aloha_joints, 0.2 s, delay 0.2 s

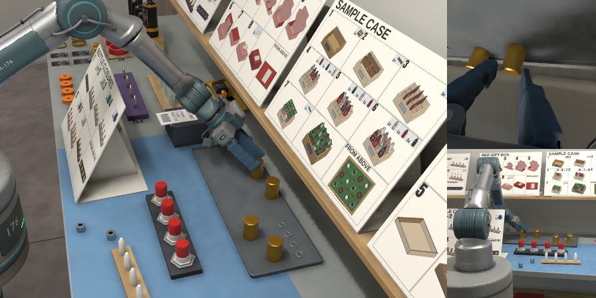R joints -26 55 85 -97 24 121, 778 249 59, 73 -10 -67, 13 99 0, 45. Torso joints 167. Base. Camera 713 -993 881, -2 84 -54, 100 4 2
[-0.451, 0.963, 1.486, -1.687, 0.425, 2.113, 0.50, 0.167, 0.000, 0.000, 0.000]

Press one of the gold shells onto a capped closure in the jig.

[-0.445, 0.986, 1.465, -1.702, 0.422, 2.123, 0.50, 0.167, 0.000, 0.000, 0.000]
